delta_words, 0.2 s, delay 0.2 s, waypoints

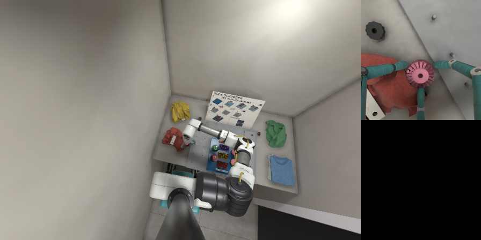R 54 1228 320, 0 100 0, 29 0 -96, 61, tips 0 -37 199, 32 19 199, -32 18 199. Base. Camera 2032, 0 92 40, 100 0 0

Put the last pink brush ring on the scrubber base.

R down 1 close 15t500510500i491495500m509495500 B500500500
